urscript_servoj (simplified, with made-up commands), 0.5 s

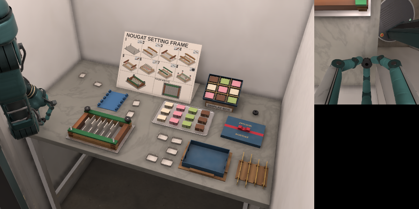R joints -110 12 86 -39 -89 -103, 12 385 75, 0 1 -100, -86 -52 0, 23, tips 0 -20 152, 18 10 152, -16 9 152. Torso joints 845. Base. Camera 381 -724 1012, 10 77 -63, 99 -14 0
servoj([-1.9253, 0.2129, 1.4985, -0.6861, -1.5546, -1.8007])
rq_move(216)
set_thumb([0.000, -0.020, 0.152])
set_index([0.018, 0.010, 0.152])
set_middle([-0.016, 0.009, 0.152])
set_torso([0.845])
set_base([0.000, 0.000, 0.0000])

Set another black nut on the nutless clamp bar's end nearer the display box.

servoj([-1.7649, 0.0706, 1.7978, -0.6513, -1.5840, -2.0230])
rq_move(241)
set_thumb([0.000, -0.014, 0.150])
set_index([0.010, 0.007, 0.149])
set_middle([-0.009, 0.005, 0.149])
set_base([0.000, 0.000, -0.0003])
